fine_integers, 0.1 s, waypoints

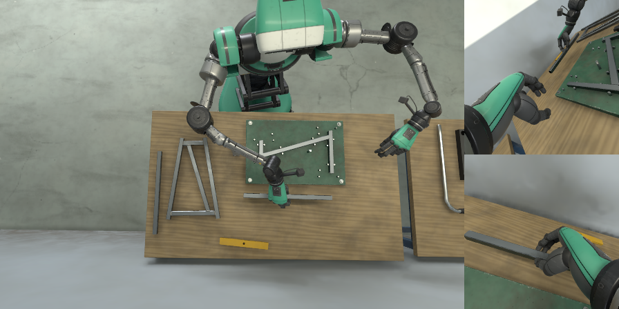R 708 -59 108, 16 41 -90, 96 -27 5, 14, tips 15 33 123, 24 62 125, 6 62 124, -10 42 56, -22 42 51. L 584 357 169, 27 -33 -91, -58 70 -42, 36, tips 15 -21 124, 23 -72 126, 6 -73 126, -10 -41 66, -21 -40 59. Base. Camera 618 -287 1200, -12 3 -99, 19 98 0
70840,-5919,10763,-22603,-17315,-5663,1400,1466,3300,12319,2363,6166,12497,587,6235,12447,-1008,4235,5594,-2189,4203,5080,58442,35683,16884,-9907,27617,-6097,3640,1458,-2092,12431,2341,-7211,12558,586,-7252,12555,-960,-4074,6621,-2141,-3952,5902,0,0,0

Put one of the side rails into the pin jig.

64735,-1272,10881,-23286,-16669,-5638,62,1865,6108,11116,2125,4645,11896,529,4835,11823,-1013,4266,5572,-2120,4132,5130,58421,35618,16891,-9906,27610,-6091,3724,1474,-2075,12425,2344,-7205,12559,583,-7258,12552,-961,-4077,6636,-2121,-3949,5836,-12,31,10
